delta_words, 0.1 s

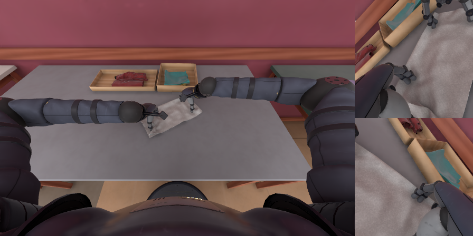R 54 492 445, 0 100 1, -50 -1 86, 80, tips 15 -1 124, 24 94 125, 6 94 125, -10 40 66, -21 39 59. L -122 491 340, 0 100 1, -12 1 -99, 79, tips 15 1 124, 24 -94 125, 7 -94 125, -10 -41 66, -21 -39 60. Base. Head 0 54. Camera 507, 0 81 58, 100 0 0

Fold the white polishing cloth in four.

R left 10 down 1 away 6 ccw 5 close 1t500501500i500500500m500500500r500500500l500500499 L down 1 near 7 ccw 5 open 1t500500500i500500500m499501501r500500500l500500500 B500500500
